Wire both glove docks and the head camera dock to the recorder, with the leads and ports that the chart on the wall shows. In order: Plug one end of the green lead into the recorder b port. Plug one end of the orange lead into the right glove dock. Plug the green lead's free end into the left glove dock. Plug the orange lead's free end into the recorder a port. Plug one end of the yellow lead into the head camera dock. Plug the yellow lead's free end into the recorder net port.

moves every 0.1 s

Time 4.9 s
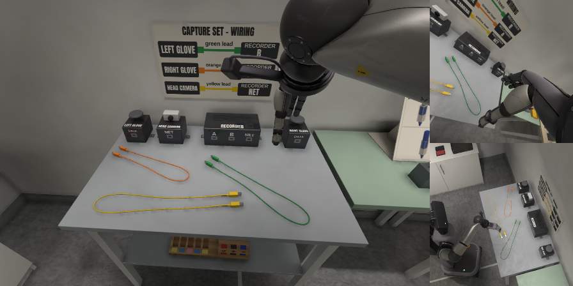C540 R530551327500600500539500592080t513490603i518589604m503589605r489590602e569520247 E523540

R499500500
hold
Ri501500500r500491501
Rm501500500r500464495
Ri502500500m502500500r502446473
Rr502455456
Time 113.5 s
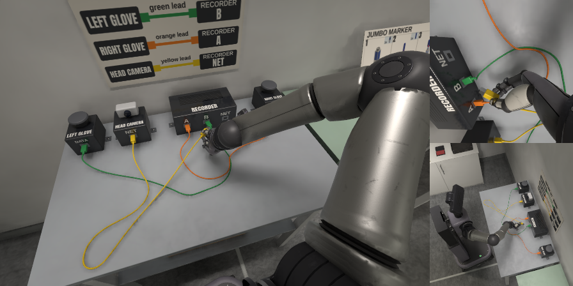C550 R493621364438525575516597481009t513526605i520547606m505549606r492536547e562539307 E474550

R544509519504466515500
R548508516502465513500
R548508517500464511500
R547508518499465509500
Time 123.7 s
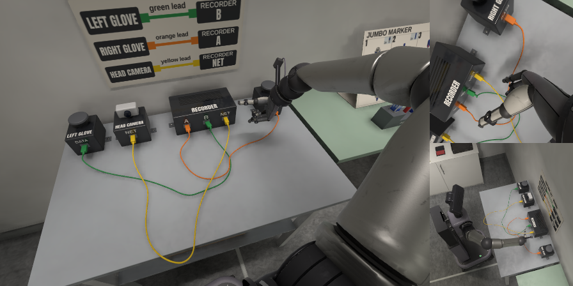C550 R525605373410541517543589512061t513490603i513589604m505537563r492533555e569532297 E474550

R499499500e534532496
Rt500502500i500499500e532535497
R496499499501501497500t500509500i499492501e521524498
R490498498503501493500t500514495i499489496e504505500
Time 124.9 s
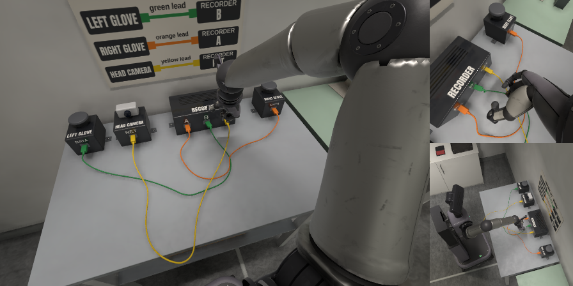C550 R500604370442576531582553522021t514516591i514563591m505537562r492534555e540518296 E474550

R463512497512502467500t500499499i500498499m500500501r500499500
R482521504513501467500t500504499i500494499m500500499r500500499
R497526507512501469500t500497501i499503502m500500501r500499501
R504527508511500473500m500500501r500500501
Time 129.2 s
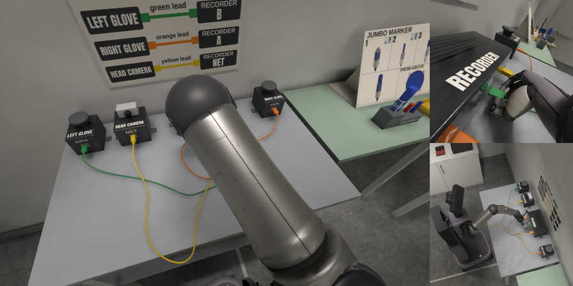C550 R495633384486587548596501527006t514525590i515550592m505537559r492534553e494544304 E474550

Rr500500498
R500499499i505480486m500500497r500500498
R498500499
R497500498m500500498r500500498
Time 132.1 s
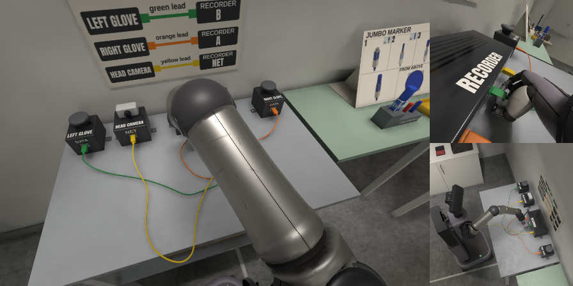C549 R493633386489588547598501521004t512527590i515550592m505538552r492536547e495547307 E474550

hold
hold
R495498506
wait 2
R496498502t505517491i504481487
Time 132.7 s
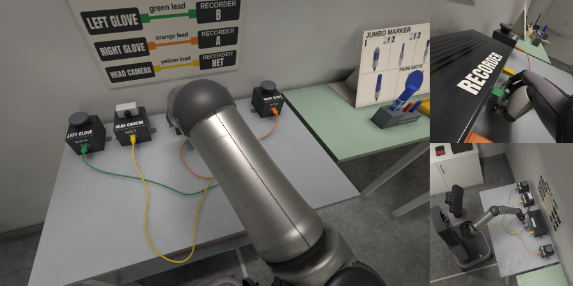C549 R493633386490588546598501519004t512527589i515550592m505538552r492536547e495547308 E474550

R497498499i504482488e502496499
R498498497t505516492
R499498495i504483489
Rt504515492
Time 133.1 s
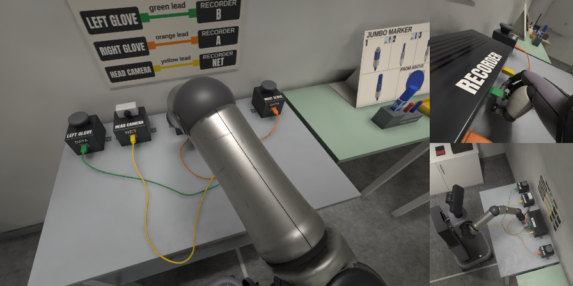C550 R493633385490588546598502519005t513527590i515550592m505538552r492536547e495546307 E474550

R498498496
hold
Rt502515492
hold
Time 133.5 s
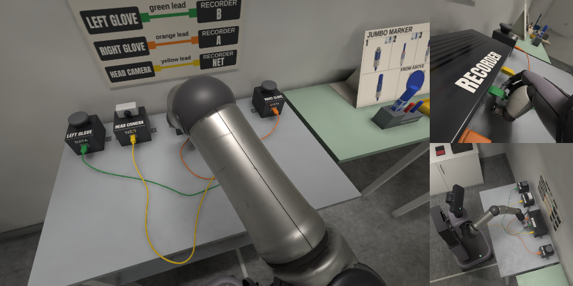C550 R493632384490588546598501519005t514526590i515550592m505538552r492536547e496546306 E474550

hold
R498497498t501508497i502491496
R498496498t501500500i500499500
R498494498t500498500i500501500
R499492496t500497500i499502499
R500486493t500496501i500503499
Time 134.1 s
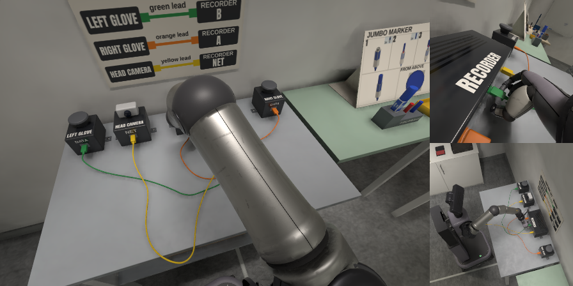C550 R493632384490588546598501519008t514525590i515553593m505538552r492536547e496545306 E474550

R502479489t499493500i499508498m500499502r500499502
R504471487t500494500i499509498m500500505r500499504
R508465486i499507499m500500506r500499504
R515458482501498499500i500502500m500500505r500499505
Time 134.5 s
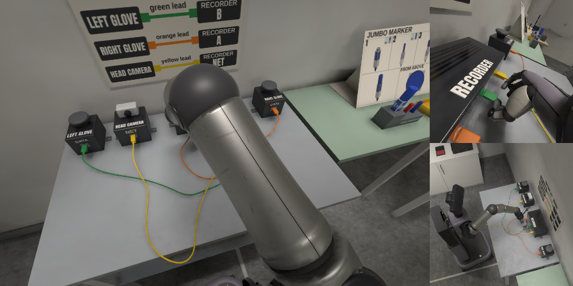C550 R494624381489588547598501519019t513518590i514561591m505537557r492535550e497538303 E474550

R523454477501497499500m500500505r500499505e516455472
R532453473502496499500m500499504
R537455470502496500500
R537463472501496500500
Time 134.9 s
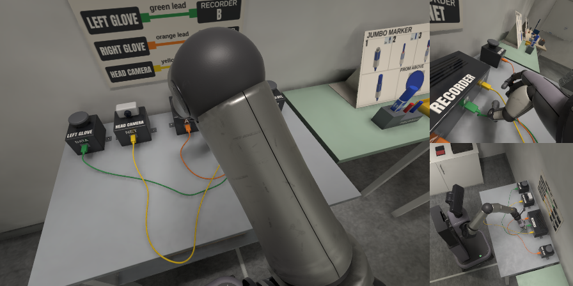C550 R502611374488587548597500523019t514517590i514561591m505537562r492534555e501525293 E474550

R533471475501497500500
R527480481
R520486486500499500500
R512491491
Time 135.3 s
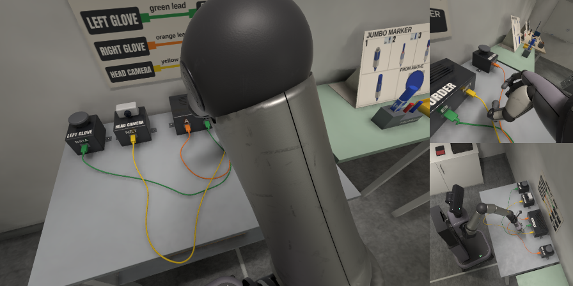C550 R511603368487587548597500526019t514517590i514561591m505536562r492534555e505517285 E474550

hold
R502498497
hold
hold
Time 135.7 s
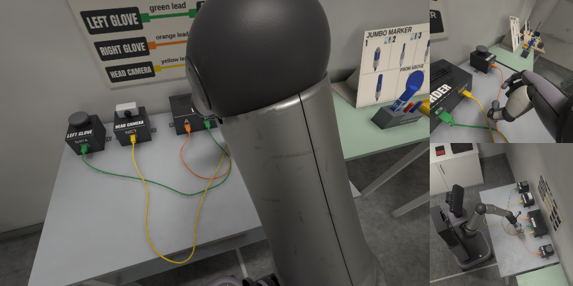C550 R513602367487587548597501526019t514517590i514561591m505536562r492534555e506516284 E474550

hold
hold
hold
hold
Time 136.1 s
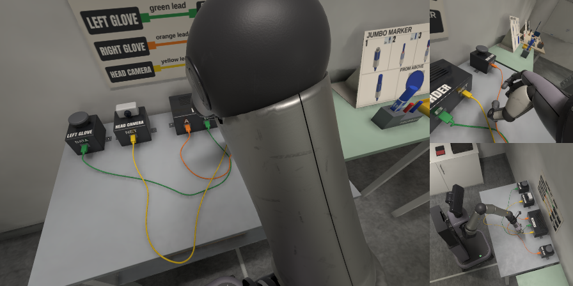C550 R513602367487587548597500526019t514517590i514561591m505536562r492534555e506516284 E474550

hold
hold
hold
hold
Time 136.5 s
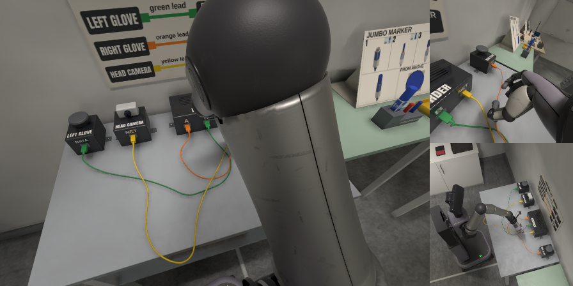C550 R513602367487587548597500526019t514517590i514561591m505536562r492534555e506516284 E474550

done
